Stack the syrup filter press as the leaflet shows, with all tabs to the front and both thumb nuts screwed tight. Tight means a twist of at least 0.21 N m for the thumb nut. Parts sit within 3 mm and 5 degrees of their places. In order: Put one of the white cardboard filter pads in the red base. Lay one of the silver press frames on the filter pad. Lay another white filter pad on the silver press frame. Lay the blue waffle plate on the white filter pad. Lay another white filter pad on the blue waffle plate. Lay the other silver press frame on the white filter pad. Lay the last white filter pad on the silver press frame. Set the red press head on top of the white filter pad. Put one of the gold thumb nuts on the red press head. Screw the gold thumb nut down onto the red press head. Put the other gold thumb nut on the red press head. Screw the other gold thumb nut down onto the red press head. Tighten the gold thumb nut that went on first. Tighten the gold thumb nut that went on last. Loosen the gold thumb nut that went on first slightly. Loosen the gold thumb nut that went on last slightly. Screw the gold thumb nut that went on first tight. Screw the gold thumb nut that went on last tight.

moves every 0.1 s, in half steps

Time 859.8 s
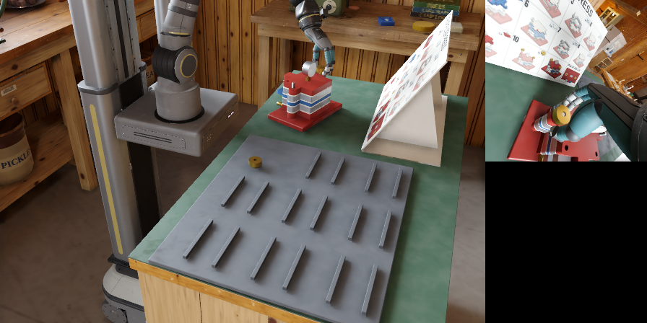C533 R557629574499600500544501410041t513512604i518566605m503566605e468561581

hold
hold
hold
hold
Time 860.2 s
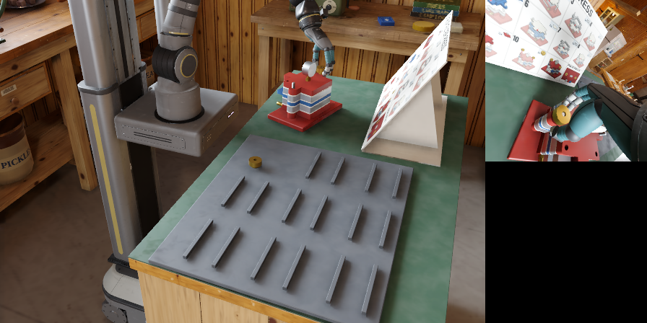C533 R557629574499600500544501410041t513512604i518566605m503566605e468561581

hold
hold
hold
hold
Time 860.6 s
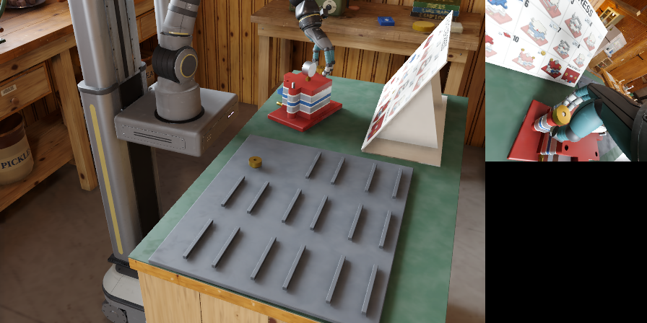C533 R557629574499600500544501410041t513512604i518566605m503566605e468561581

hold
hold
hold
hold
